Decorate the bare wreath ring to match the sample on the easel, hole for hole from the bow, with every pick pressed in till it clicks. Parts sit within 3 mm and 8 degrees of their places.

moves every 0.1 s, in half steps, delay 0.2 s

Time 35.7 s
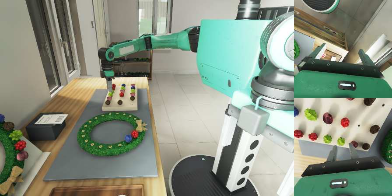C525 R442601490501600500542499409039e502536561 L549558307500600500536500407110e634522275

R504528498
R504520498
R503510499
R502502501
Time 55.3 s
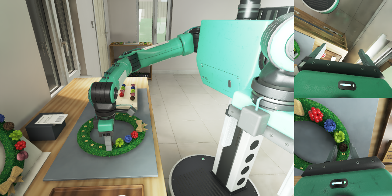C525 R465607375501600500513500401039e478549467 L549558307500600500536500407110e634523275

R496452526500502500500
R492458547500506500500
R487472572500506500500e486486564
R480484591500508500500e487490583
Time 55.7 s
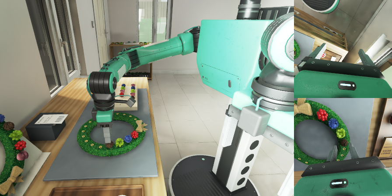C525 R465598377500600500512500401039e476545469 L549559307500600500536500407110e634522275

R477492603500508500500e490496593
R479496607501508498500e497502597
R480498605501508498500e503500595
R480500605500508500500e506500593
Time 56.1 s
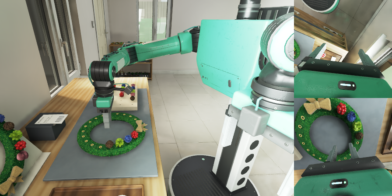C525 R461594394500600500507500400039e474543486 L549559307500600500536500407110e634523275

R478500609500508500500e512498596
R476500612501508498500e516496597
R476500612501508498500
R478500609500508500500
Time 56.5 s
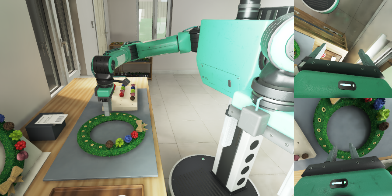C525 R456594416500600500501500400039e475543507 L549559307500600500536500407110e634522275

R479500607500508500500
R479500607500510500500
R478498609500510500500e535484580
R477498608500508500500
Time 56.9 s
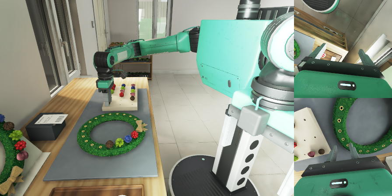C525 R451594439500600500495500400039e481542527 L549558307500600500536500407110e634523275

R476496605500508500500
R479500600501508498500
R484510588502506501500
R487524574502506501500
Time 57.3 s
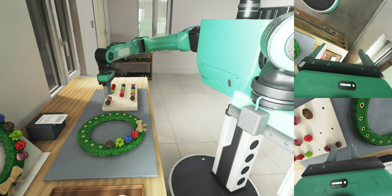C525 R447594461501600499489499401039e489539544 L549558307500600500536500407110e634522275

R493538550500506500500
R496546526500504500500
R502548508
R503540499
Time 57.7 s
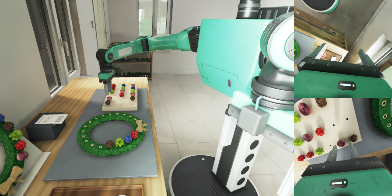C525 R443599477501600499484500401039e496538554 L549558307500600500536500407110e634522275

R503530499e496506495
R502520501e496502495
R502510501
hold
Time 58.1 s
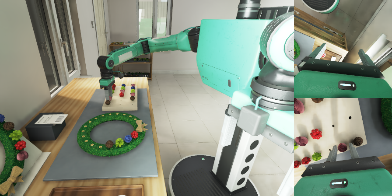C525 R443608477501600500483500401039e496541553 L549558307500600500536500407110e634522275

hold
hold
R502498501500500500461
hold
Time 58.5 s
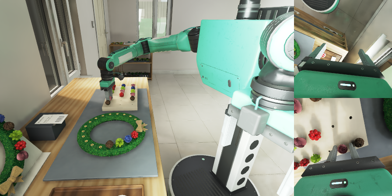C525 R444610477501600500483500401039e496541553 L549558307500600500536500407110e634522275

hold
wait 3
R501490503
R501480503
R499468502
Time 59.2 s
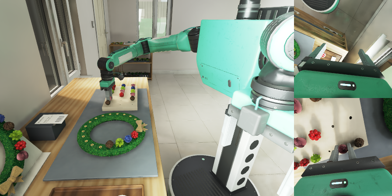C525 R444609477501600500483500401028e496541553 L549558307500600500536500407110e634522275

R500462500
R501452498
R504446490
R507448469
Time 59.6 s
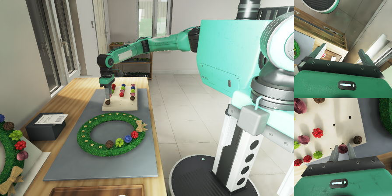C525 R443603477501600500483500401028e496539554 L549558307500600500536500407110e634522275

R512458446
R512472423
R513488410e457504436
R514498401
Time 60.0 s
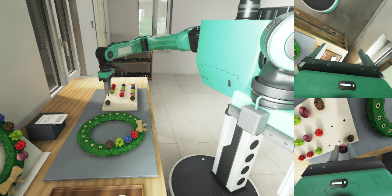C525 R444594471500600500483500401027e493538551 L549558307500600500536500407110e634522275

R515498399
R514500396
R511500397
R513500398e467506412
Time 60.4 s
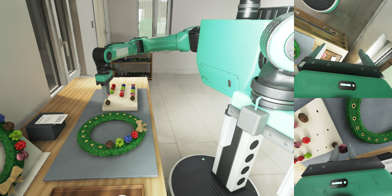C525 R447593451501600500483500401027e484540536 L549558307500600500536500407110e634522275

R514498401
R515498399
R516500397
R516498397
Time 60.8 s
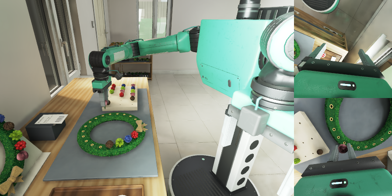C525 R449593429501600500483501401027e477541518 L549558307500600500536500407110e634522275

R515498399e489500402
R514496401e493496404
R513496405e499496406
R514496412e503498410
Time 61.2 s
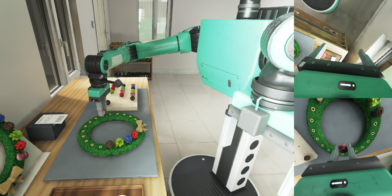C525 R452593404501600500483501401027e474542492 L549558307500600500536500407110e634522275

R513498417
R513504426
R509508435
R507516450
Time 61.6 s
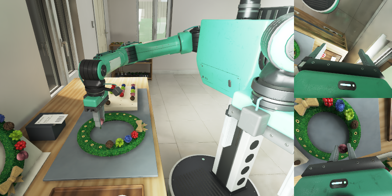C525 R455593385501600500483501401027e475542474 L549559307500600500536500407110e634522275

R507522465
R506524483
R503524495
R502514501
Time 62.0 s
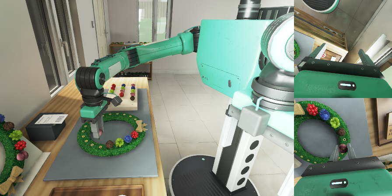C525 R456596376501600500483500401027e477543467 L549558307500600500536500407110e634522275

hold
hold
hold
hold
hold
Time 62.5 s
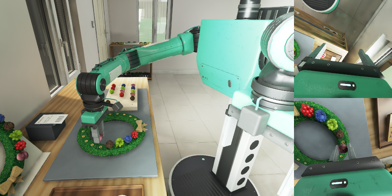C525 R456600375501600500483500401027e477545466 L549558307500600500536500407110e634522275

hold
R500498504
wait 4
R503504502
R502508501
R502510501
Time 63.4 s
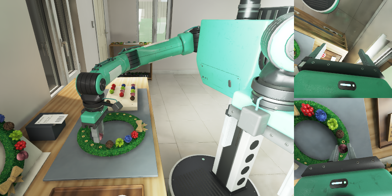C525 R456600375501600500483500401027e477545466 L549558307500600500536500407110e634522275

R501508503
R502508501
R502508501
R502508501
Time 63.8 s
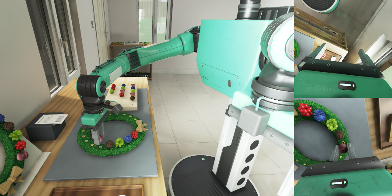C525 R456602375501600500483500401027e478546466 L549558307500600500536500407110e634522275

R501508503
R501510503
R501512503e500500496
R501510503
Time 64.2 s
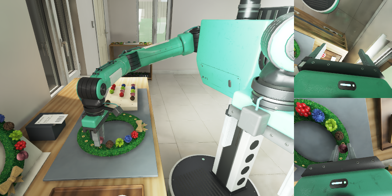C525 R456604375501600500483500401027e478547465 L549558307500600500536500407110e634522275

R499506502
R499506502
R501506503
R501506503
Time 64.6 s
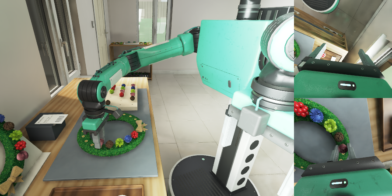C525 R456606375501600500483500401027e478548465 L549558307500600500536500407110e634523275

R501506503
R501504503
R501504503
hold
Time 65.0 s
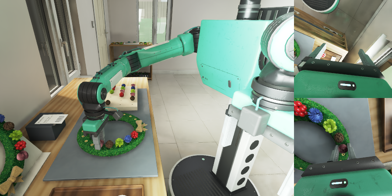C525 R456608375501600500483500401027e478548465 L549558307500600500536500407110e634523275

hold
R501500503
R499496502
hold
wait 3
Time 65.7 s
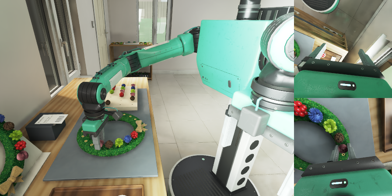C525 R456608375501600500483500401027e478548465 L549558307500600500536500407110e634523275

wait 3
R501496503500500500515
R501496503500500500511
hold
hold
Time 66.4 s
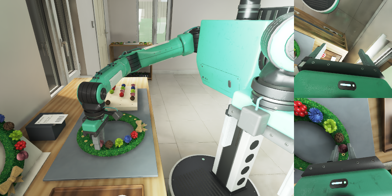C525 R456607375501600500483500401043e478548465 L549558307500600500536500407110e634523275

hold
hold
R502488504
R502476504
R502462504
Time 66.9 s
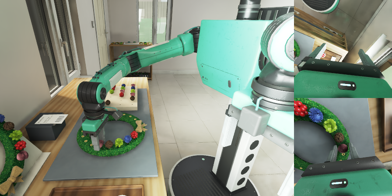C525 R456607375501600500483500401038e478548465 L549558307500600500536500407110e634523275

R503454507500502500500
R503452525500504500500
R501458548500504500500
R502472574500506500500e486490569
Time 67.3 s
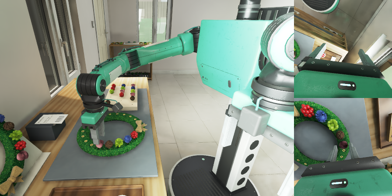C525 R456598377501600500482500402038e477545468 L549559307500600500536500407110e634523275

R502488593500506500500e487496586
R502496604500508500500e492502598
R504500608500508500500e497506601
R506498609501508498500
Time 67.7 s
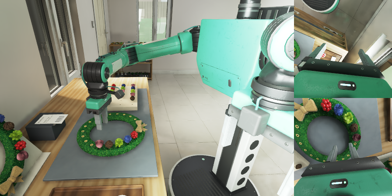C525 R456595392500600500478500402038e474543480 L549558307500600500536500407110e634522275

R507498612501506498500
R504496613501506498500
R503496614500508500500
R504496613500508500500e525490602
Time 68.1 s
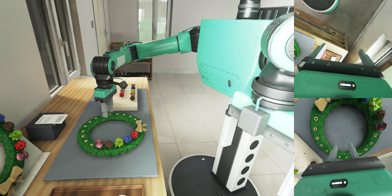C525 R457594417500600500473500404038e476544508 L549558307500600500536500407110e634522275

R504500613501508498500e530488600
R505500611501508498500e535488596
R507498612501508498500
R508496610500508500500
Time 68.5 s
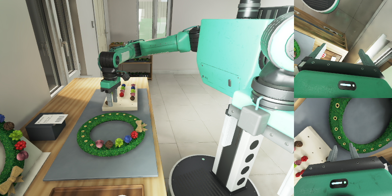C525 R458594438500600500468500405038e480542525 L549558307500600500536500407110e634522275

R506498609500508500500
R503498610500508500500
R503496610501506498500
R505496606501506498500
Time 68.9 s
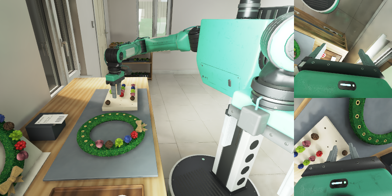C525 R459594461500600499462499407038e490540546 L549558307500600500536500407110e634522275

R504498601500508500500
R504510589500508500500
R502526577
R501540552502504501500
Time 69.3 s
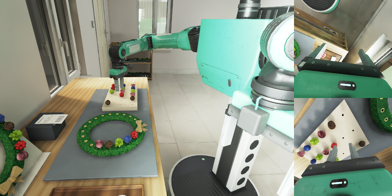C525 R460594482501600499457500410038e503536562 L549558307500600500536500407110e634522275

R501550529502504501500
R503550511
R501542503
R502530501
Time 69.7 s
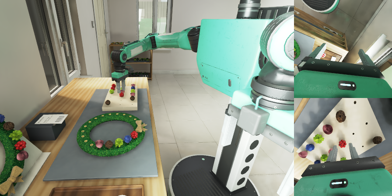C525 R460603492501600500455500411038e511535569 L549558307500600500536500407110e634522275

R502520501e493500496
R503510499
hold
hold
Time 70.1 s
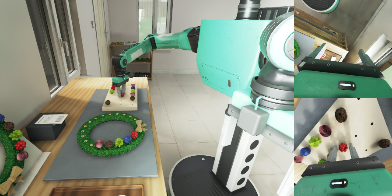C525 R460609492500600500455500411038e510536568 L549558307500600500536500407110e634523275

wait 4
R501498498
hold
hold
hold
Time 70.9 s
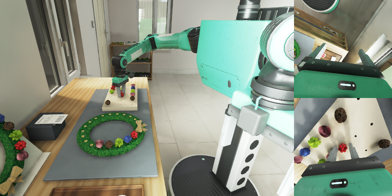C525 R460609492500600500455500411038e510536568 L549558307500600500536500407110e634523275

R502498501500500500461
hold
hold
hold
hold
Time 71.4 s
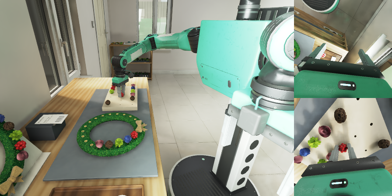C525 R460609492500600500455500411029e510536568 L549558307500600500536500407110e634523275

hold
R502492501
R502482501
R503472502
R503464502
R504454498
